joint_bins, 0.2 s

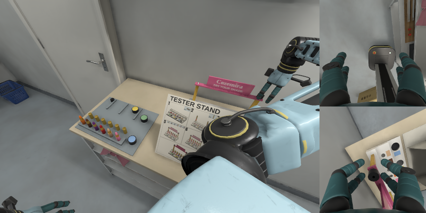R joints 57 135 -88 69 -60 79 29, 11 -739 220, 0 1 -100, 14 99 1, 35, tips 19 -25 131, 19 26 131, -19 26 131, -19 -26 131. L joints 49 47 -67 119 -117 96 -24, 382 149 62, 0 0 -100, 0 -100 0, 112, tips 19 66 131, 19 -66 131, -19 -66 131, -19 66 131. Torso joints 754. Base. Head -50 45. Camera 103 -65 607, 45 -55 -70, -77 -64 0

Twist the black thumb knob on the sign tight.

135 121 130 118 120 134 45 82 128 128 128 128 128 128 128 128 128 128 128 128 128 128 128 128 128 128 128 255 128 128 128 128 128 128 128 128 128 128 128 128 128 128 128 128 128 128
